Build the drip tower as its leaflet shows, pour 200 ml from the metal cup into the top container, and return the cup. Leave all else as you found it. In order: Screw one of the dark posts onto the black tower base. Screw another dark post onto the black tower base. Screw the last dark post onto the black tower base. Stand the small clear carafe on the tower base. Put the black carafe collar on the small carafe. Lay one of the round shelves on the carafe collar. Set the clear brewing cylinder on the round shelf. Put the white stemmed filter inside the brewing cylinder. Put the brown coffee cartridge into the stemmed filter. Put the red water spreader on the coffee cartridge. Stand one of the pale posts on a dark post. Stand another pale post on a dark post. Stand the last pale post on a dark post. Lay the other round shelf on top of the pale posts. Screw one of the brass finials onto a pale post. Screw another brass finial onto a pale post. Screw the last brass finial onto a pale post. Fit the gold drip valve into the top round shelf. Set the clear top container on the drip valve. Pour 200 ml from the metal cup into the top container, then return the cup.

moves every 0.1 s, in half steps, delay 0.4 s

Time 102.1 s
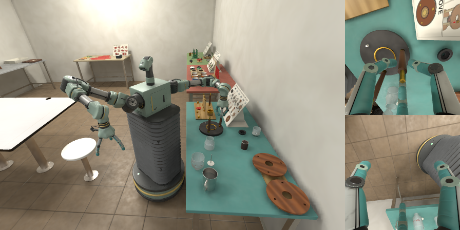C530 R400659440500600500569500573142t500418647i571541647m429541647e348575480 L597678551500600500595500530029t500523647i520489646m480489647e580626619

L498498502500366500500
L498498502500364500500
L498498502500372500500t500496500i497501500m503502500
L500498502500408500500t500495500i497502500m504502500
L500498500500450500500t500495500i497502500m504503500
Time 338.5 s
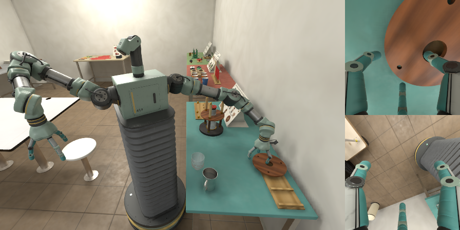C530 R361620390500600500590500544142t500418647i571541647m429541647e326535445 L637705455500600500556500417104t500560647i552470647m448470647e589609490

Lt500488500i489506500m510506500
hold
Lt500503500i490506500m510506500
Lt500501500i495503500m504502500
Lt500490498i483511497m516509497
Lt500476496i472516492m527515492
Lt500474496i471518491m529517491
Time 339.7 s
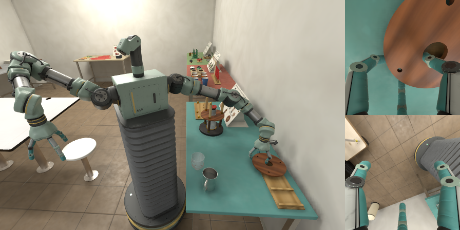C530 R361620390500600500590500544142t500418647i571541647m429541647e326535445 L638706455500600500556500417080t500553646i538476646m462476646e588610489

hold
L498480500i471522489m527522490
L494462500
L482438493500506500500
L465422485500510500500
L445406474500516500500i472523489m527523490
L433398466498520500500
L423394461498522500500
L418394459500524500500
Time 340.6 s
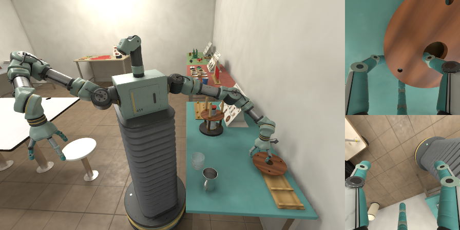C530 R361620390500600500590500544142t500418647i571541647m429541647e326535445 L637702454500600500556500417079t500553647i537476646m463476646e590606492

L416394457500524500500
L416394459500522502500
L418396459500522502500
L418396459500522502500i473524489m526523490
L418394459500524500500
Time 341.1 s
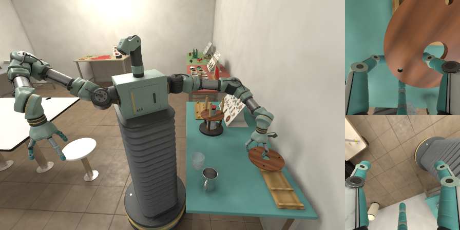C530 R361620390500600500590500544142t500418647i571541647m429541647e326535445 L624682447500600500544500410079t500554647i537476646m462477646e592593502

L419394461498524500500
L419394461498524500500
L419394461500522502500e501462472
L419394461500522502500e501456464
L417394461500522500500i474524489m525523490
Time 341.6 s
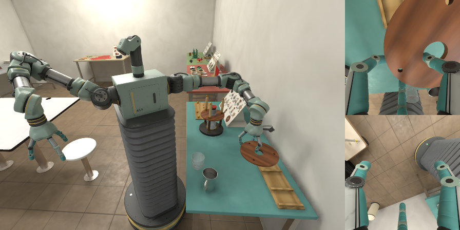C530 R361620390500600500590500544142t500418647i571541647m429541647e326535445 L607661438500600501528501404079t500554646i537476646m462477646e592586505

L416398459500522500500
L412400457500524500500
L408406455500524502500
L404414451498524502500
L396432448498522500500
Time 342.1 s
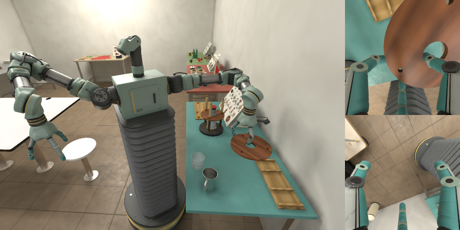C530 R361620390500600500590500544142t500418647i571541647m429541647e326535445 L592641430500600500513500401079t500554646i537477646m462477646e592578500

L392452444498522500500i475524490
L390480442500522500500
L398504444500520502500
L420524457500516502500
L449532472498512502500m524523491
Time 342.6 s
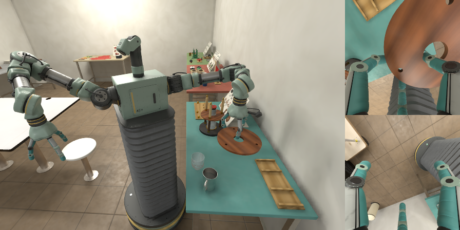C530 R361620390500600500590500544142t500418647i571541647m429541647e326535445 L573622421500600500496500400079t500554646i537477646m462477646e591568486

L476524489
L492512498
Li476525490
hold
hold
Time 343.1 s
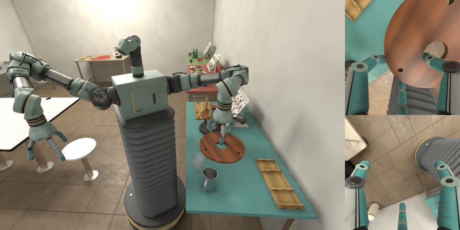C530 R361620389500600500590500544142t500418647i571541647m429541647e326535445 L552621408500600501481501402079t500554646i538477646m462477646e587567469

hold
Li476524490m522523491
hold
L500498504
hold
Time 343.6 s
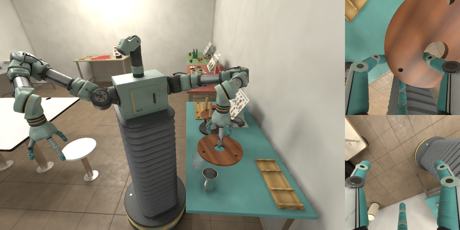C530 R361620390500600500590500544142t500418647i571541647m429541647e326535445 L551623408500600501480500402079t500555646i538478646m462478646e587568468

L500498504
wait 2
B499501503
Li477524490m522523491 B494502513
B488505528
B482507544
L502494512 B476509557
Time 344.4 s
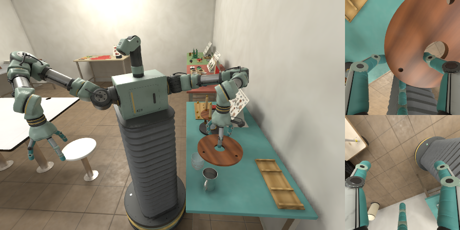C530 R361620389500600500590500544142t500418647i571541647m429541647e326535445 L551624408500600501480500402079t500555646i538478646m462478646e587568468

B471511567
Li478524490m521523491 B469512573
B468512577
B467512577
B469511573
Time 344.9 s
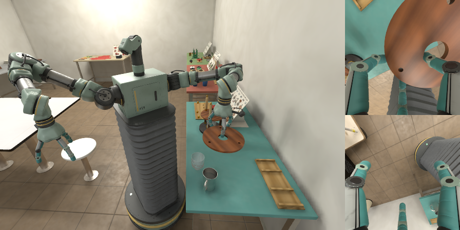C530 R373620387500600500583500556142t500418647i571541647m429541647e330535440 L559624431500600501494501400079t500555646i538478646m462478646e587568491

B472510566
B476509557
Li479524491m520523492 B481508544
B488505529
B495502514
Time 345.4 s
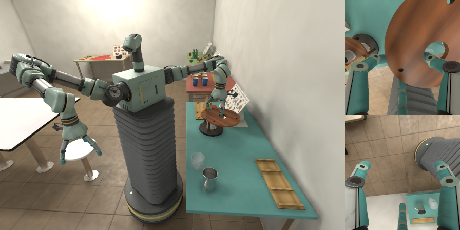C530 R397620388500600500566500575142t500418647i571541647m429541647e342535427 L565624480499600500520500402079t500555646i538478646m462478646e576568544

B498503510
B499508518
B498514534
B496519548
B494524560
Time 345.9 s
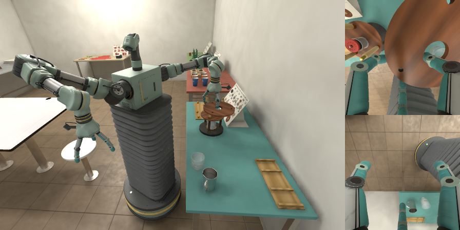C530 R408620391500600500556500583142t500418647i571541647m429541647e350535421 L563624501499600500531500405079t500555646i538478646m462479646e565568570

B493528569
Li480525491m519523492 B493531575
B493531578
B493531577
B493529573
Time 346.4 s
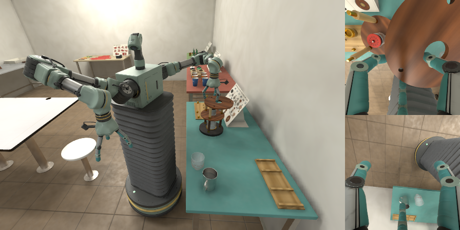C530 R426620394500600500545500589142t500418647i571541647m429541647e364535418 L567624523499600501543501410079t500555646i538478646m462479646e559568594

B494526565
B495522555
B496517542
B498511528
hold
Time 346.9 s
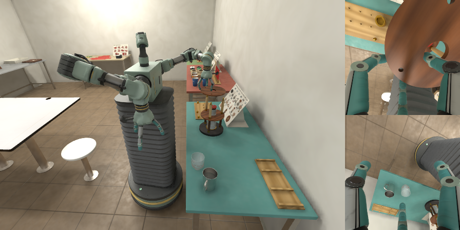C530 R463620410500600500520500598142t500418647i571541647m429541647e397535417 L564624572499600500566501425079t500556646i538479646m462479646e538568638

hold
hold
hold
hold
hold
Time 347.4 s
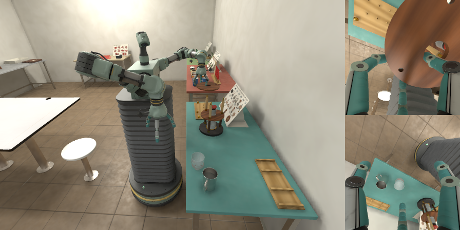C530 R478619423500600499507501600142t500418647i571541647m429541647e413535419 L557624597499600499575500434079t500556646i538479646m462479646e523568657

hold
hold
hold
hold
L502496486500502498500
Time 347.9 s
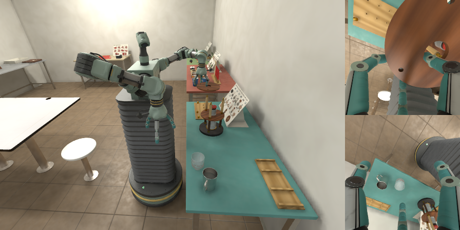C530 R478620421500600500507500600142t500418647i571541647m429541647e412535419 L557624595499600500575501434079t500556646i538479646m462479646e523568657

L507494470500506498500
L516494443500512498500
L523496421498516498500
L529504403498520498500
L530514397498522498500
